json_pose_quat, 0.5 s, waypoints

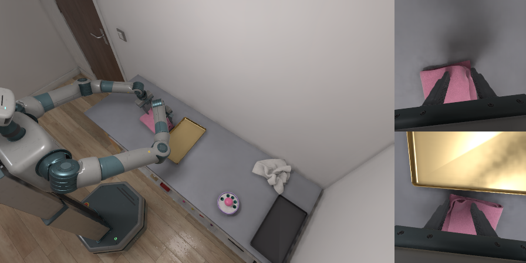R 715 -106 44, 16 -1 -99, -99 3 -16, 56. L 733 98 44, 15 -1 -99, 99 -7 15, 56. Base. Camera 171 -857 1283, 42 37 -83, 64 -77 -1
{"right": {"position": [0.715, -0.106, 0.044], "rotation": [0.054, -0.693, 0.717, -0.056], "gripper": 0.056}, "left": {"position": [0.733, 0.098, 0.044], "rotation": [0.058, 0.729, 0.680, 0.051], "gripper": 0.056}, "base": [0.000, 0.000, 0.000]}

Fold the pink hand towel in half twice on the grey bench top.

{"right": {"position": [0.718, -0.106, 0.046], "rotation": [0.073, -0.691, 0.715, -0.075]}, "left": {"position": [0.735, 0.098, 0.046], "rotation": [0.081, 0.727, 0.678, 0.072]}}
